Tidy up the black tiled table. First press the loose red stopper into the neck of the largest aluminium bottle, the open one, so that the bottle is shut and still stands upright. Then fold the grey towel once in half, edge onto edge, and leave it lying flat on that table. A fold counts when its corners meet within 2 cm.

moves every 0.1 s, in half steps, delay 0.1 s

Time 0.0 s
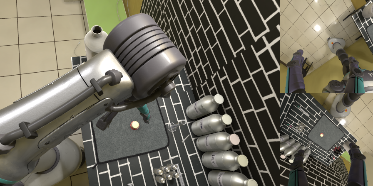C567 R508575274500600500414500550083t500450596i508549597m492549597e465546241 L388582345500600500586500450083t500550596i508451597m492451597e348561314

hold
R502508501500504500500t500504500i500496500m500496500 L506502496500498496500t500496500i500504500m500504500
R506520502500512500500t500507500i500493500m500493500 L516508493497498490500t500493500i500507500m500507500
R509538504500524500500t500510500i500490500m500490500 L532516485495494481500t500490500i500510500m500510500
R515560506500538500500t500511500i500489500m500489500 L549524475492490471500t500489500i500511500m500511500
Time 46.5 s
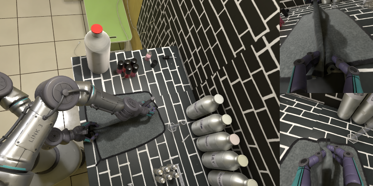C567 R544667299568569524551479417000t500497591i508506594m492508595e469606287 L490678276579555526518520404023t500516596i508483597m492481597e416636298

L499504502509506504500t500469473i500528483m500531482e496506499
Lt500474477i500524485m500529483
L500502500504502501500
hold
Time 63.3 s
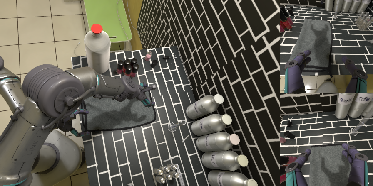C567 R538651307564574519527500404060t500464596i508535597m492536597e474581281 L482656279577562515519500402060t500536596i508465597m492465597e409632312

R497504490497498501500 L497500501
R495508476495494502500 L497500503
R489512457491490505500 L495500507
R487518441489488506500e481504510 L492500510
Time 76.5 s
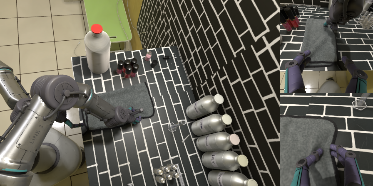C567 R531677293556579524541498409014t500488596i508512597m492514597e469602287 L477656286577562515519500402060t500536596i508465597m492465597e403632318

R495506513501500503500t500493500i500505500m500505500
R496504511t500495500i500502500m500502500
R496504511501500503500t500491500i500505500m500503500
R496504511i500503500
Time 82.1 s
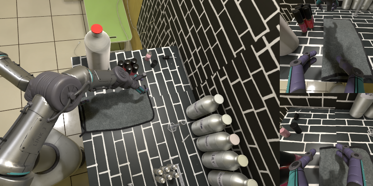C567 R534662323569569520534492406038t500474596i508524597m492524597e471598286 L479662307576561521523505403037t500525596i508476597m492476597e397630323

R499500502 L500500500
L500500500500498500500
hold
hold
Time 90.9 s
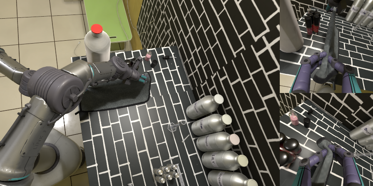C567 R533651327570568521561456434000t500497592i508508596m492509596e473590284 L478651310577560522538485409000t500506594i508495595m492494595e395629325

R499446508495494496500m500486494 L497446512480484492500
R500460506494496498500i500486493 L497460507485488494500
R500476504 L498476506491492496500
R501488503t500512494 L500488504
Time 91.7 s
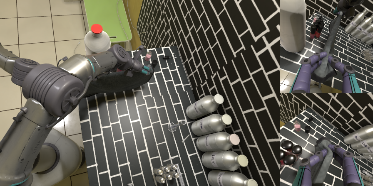C567 R533640329571567520562452438000t500497593i508508596m492509596e474583281 L478640313578559522546470417000t500506593i508496595m492494595e395625327

L498498499
hold
hold
hold
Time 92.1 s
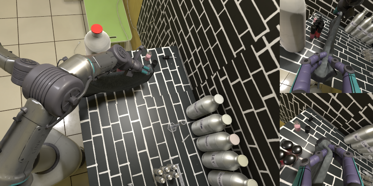C567 R533640329571567520562452438000t500497593i508508597m492509596e474583281 L478640313578559522546470417000t500506593i508496595m492494595e395625327

hold
hold
hold
hold
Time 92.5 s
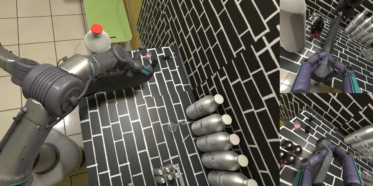C567 R533640329571567520562452438000t500497593i508508597m492509596e474583281 L478640313578559522546470417000t500506593i508496595m492494595e395625327

hold
hold
hold
hold
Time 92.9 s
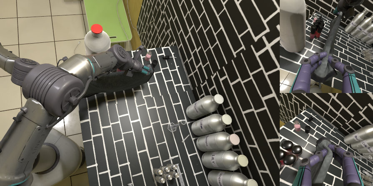C567 R533640329571567520562452438000t500497593i508508597m492509596e474583281 L478640313578559522546470417000t500506593i508496595m492494595e395625327

hold
hold
hold
hold
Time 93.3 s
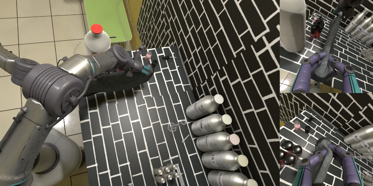C567 R533640329571567520562452438000t500497593i508508597m492509596e474583281 L478640313578559522546470417000t500506593i508496595m492494595e395625327

hold
hold
hold
hold
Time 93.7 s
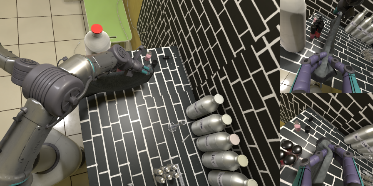C567 R533640329571567520562452438000t500497593i508508597m492509596e474583281 L478640313578559522546470417000t500506593i508496595m492494595e395625327

hold
R502502494 L500504494
R503508486 L503510486
R505518476499500502500 L505518476
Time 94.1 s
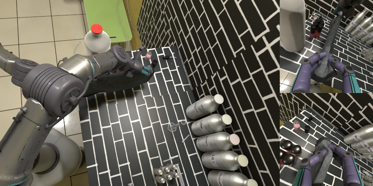C567 R533641328571567520562453438000t500497593i508508597m492509596e474583281 L478641312578559522546470417000t500506593i508496595m492494595e395625326

R509524467 L507524466
R511528461499500504500 L509528461500502500500
R512532460500500504500 L512532460500504500500
R513536458503502503500 L510536459504506501500
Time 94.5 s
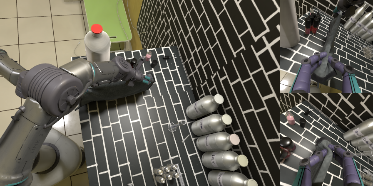C567 R534645322570568520563453438000t500497593i508508597m492509596e474582281 L480646306578559522546470416000t500506593i508496595m492494595e398628323

R512540460504504501500 L510540459506508502500
R512544460506506502500 L510542459508510501500e513526473
R512546460507508503500 L510544459512512503500
R509546461509510504500 L509546461514512503500
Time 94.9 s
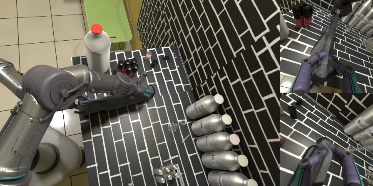C567 R538656312569570520562457434000t500497593i508508597m492509596e470588285 L483656296579559519540475412000t500506593i508496595m492494595e402633318

R509544463510510502500 L509544463514514503500
R508538469514514503500e495548507 L507540466516516502500
R509534473517516505500e504534501 L507534473520518504500
R508530475519520506500 L505530476524520505500
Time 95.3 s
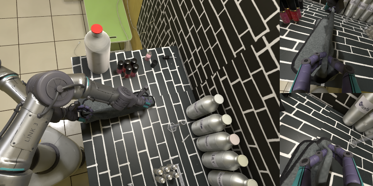C567 R540665304569570520556466425000t500497593i508508597m492509597e466600288 L485665289579558518531487406000t500506594i508496595m492495595e405636313

R505528478522522505500 L505526478526522506500
R505526478522522505500 L504526480526522506500
R506526481521522506500 L506526481524522505500
R506524481521522506500 L506524481524522505500
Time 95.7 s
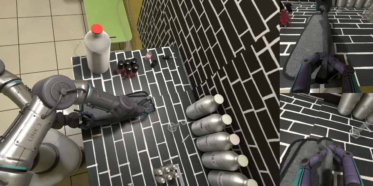C567 R541671299569569520544480412000t500497593i508508596m492509597e467606288 L486671284579559516515506401000t500506593i508496595m492495595e408635310

R505522483519520506500 L505522483522520505500
R503516486514514503500 L503516488516516502500
R501510492509508504500 L501510492512510503500
R500506496506504502500
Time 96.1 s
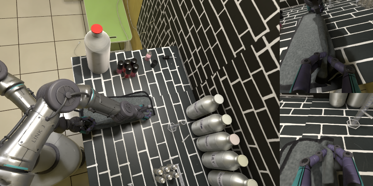C567 R542675296569569520533493406000t500497593i508508596m492509596e469610287 L487675281580559514502521402000t500506593i508496595m492495595e410635308

L501502498502502501500
L500500500
hold
hold
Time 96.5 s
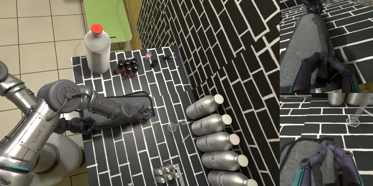C567 R542675296569569520532495405000t500497593i508508596m492509597e469610287 L487676280580559514501522402000t500506593i508496595m492495595e411634307

hold
R499492504498500499500 L498492506
R497480512496498499500 L496480511502500501500
R494464521494494498500 L494464519e493484523
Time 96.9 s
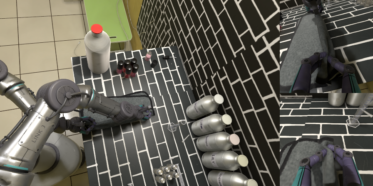C567 R542674297569569519532494406000t500497593i508508596m492509597e469610287 L487674281580559514501522402000t500506593i508496595m492495595e411634308

R493450527490490498500 L491450527502500501500e489478532
R491442533488488497500 L488442534504500500500
R489438537488488497500 L489440537504498500500
R489440539488488497500 L489440539
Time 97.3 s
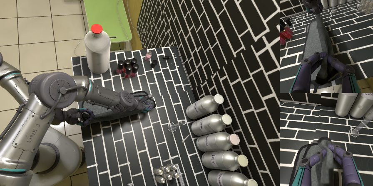C567 R540664303569570520539487409000t500497593i508508596m492509596e468600287 L485664288579559516501524403000t500506593i508496595m492495595e409629315

R490444541486488497500 L487442542504498501500
R488446545487486495500 L488446545
R487448549487486495500 L488448547504500501500
R484450550484486496500 L485450548504500500500
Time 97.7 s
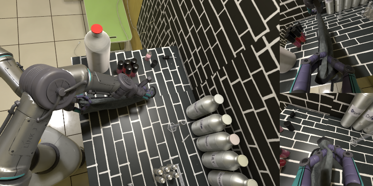C567 R537651312569569520547477415000t500497593i508508596m492508596e469587285 L483651297579559518502526403000t500506593i508496595m492495595e406620322

R486452550484484496500 L484454550504498500500
R485462552484482496500 L485462552504498501500e471474523
R486472550483482495500 L486472550504498501500
R489482539486486497500 L488482540504498501500
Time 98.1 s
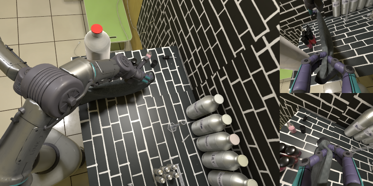C567 R534642324569569520556465425000t500497593i508508596m492508596e474581281 L479642308578559521503529404000t500506593i508496595m492495595e400612328

R492490525490490498500 L491490527t500472472
R497496512 L496496511502500501500
R499500504 L499500502
R500506500 L500508496
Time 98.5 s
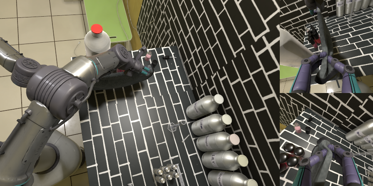C567 R533640329569570519560460431000t500497593i508508596m492508596e476583280 L478641313578559522504530405000t500506593i508496595m492495595e396610330

R501512498 L501514492
R502520494e493512508 L504522484
R500524494 L506528481500502500500
R501526492 L505528478
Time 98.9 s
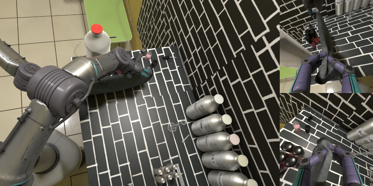C567 R533644328569570520560460431000t500497593i508508596m492508596e475584281 L479645311578559522504530405000t500506593i508496595m492495595e397612330

R502528490 L505526476500504500500
R504526491 L505524476
R502526490 L506524474
R504526484 L506524474502502501500
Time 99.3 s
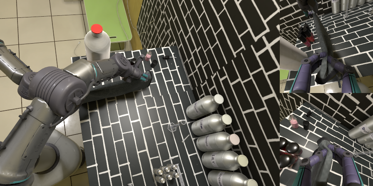C567 R533650326569570520560460431000t500497593i508508596m492508596e475587283 L480650306578559520502530405000t500506593i508496595m492495595e400616327

R506528479 L507526473502504501500
R508530469503502499500 L508528471500504500500
R511530461504504500500 L507530466500504500500
R511530457506506502500 L508528464e513530477
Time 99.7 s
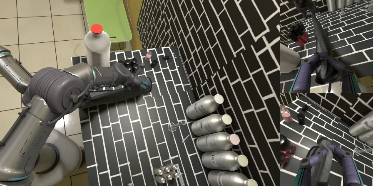C567 R535655322569569520559460430000t500497593i508508596m492508596e473590284 L482656301578559519500530405000t500506593i508496595m492495595e403620324

R511530457506506502500 L510528465500504500500
R513532458507508503500 L509532467
R513534458512512503500 L506532468
R510534459516516504500 L506534470498502499500
